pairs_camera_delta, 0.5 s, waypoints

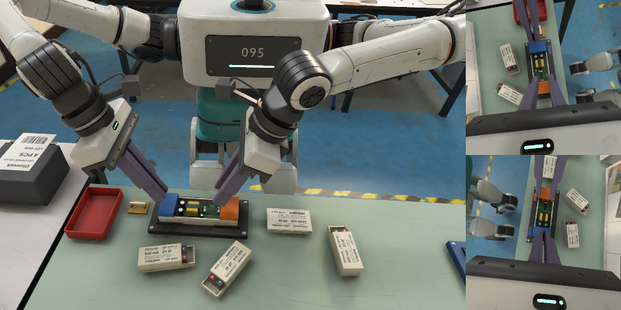R -136 66 575, 42 69 59, -6 67 -74, 5. L -20 68 580, -43 64 63, 6 -68 73, 24. Base. Camera 1341, 2 -73 -68

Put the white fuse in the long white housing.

R: position x=-149 y=-6 z=+0 rotation rx=+0.1 ry=-0.3 rz=+0.3 grip=-5 | L: position x=-166 y=-3 z=+22 rotation rx=-0.2 ry=-0.3 rz=+0.2 | base forward=+0 left=+0 turn_left=+0.0
